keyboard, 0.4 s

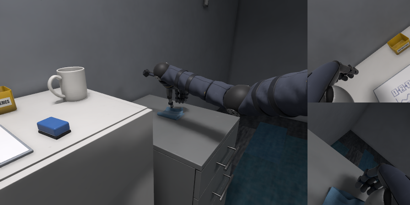R 98 335 838, 8 99 11, 60 -14 79, 38, tips 15 21 124, 21 74 125, 4 74 125, -13 74 122, -28 77 109. L -378 -58 166, 0 100 0, 79 0 -62, 96, tips 15 12 123, 21 -106 124, 4 -106 125, -13 -107 122, -28 -104 102. Camera 388, 0 37 93, 100 1 0

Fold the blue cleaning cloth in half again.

R> a1 r9 s21 e8 x18 thumb 1 5 -1 index 0 -5 0 middle 0 -5 0 ring 0 -8 0 little 1 -8 0
